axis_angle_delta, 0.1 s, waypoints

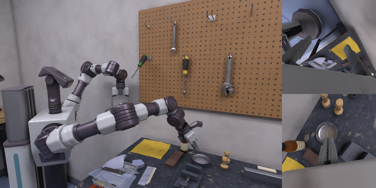R 767 -263 88, 56 0 -83, 0 -100 0, 2. L 430 165 235, -3 -4 -100, 99 -16 -2, 104. Camera 285 -972 521, 25 95 -17, 97 -25 -1

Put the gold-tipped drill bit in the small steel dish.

right position: 4.9 0.8 -5.0; rotation: -0.07 -0.77 -0.64 2.3; gripper: 0.0
left position: -0.1 0.0 0.0; rotation: 0.24 0.13 0.96 0.7
